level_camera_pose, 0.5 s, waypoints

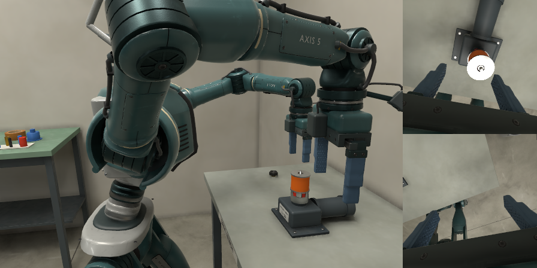R 216 200 451, 0 100 0, -2 0 -100, 110. L 301 298 873, 1 100 0, 15 0 -99, 78. Base. Camera 523, -1 25 97, 100 3 0
R554550363500600500498500400110 L575574468501600500515500401078 B500500500

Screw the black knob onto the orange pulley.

L575574493500600500514500401078
